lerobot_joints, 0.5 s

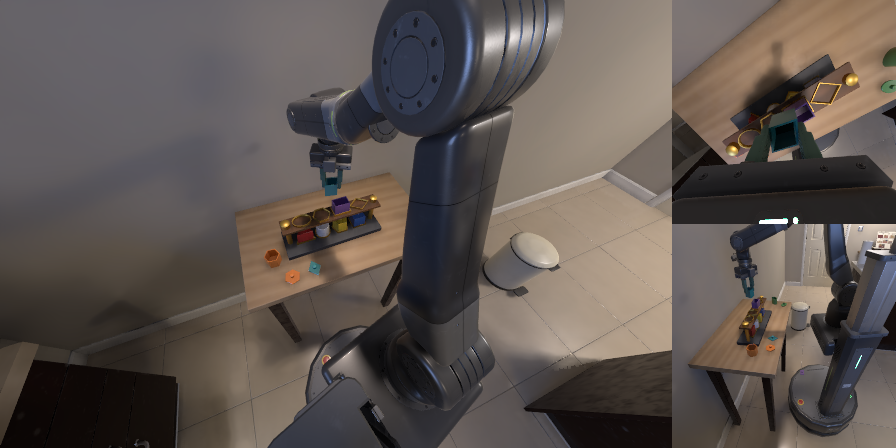R joints -85 31 81 0 68 37, 163 490 1052, -1 0 -100, 74 -67 -1, 36. Torso joints 485. Base. Head 54 52. Camera -127 63 1519, 35 50 -79, 81 -58 0
{"j1.pos": -85.4, "j2.pos": 31.3, "j3.pos": 81.0, "j4.pos": 0.4, "j5.pos": 67.6, "j6.pos": 37.3, "grip.pos": 32, "t1.pos": 485.4, "forward.pos": 0.0, "left.pos": 0.0, "turn_left.pos": 0.0, "pan.pos": 54.5, "tilt.pos": 52.4}

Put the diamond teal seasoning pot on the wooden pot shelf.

{"j1.pos": -75.3, "j2.pos": 33.6, "j3.pos": 86.6, "j4.pos": -0.1, "j5.pos": 59.8, "j6.pos": 51.0, "grip.pos": 24, "t1.pos": 485.4, "forward.pos": 0.0, "left.pos": 0.0, "turn_left.pos": 0.0, "pan.pos": 54.4, "tilt.pos": 52.4}
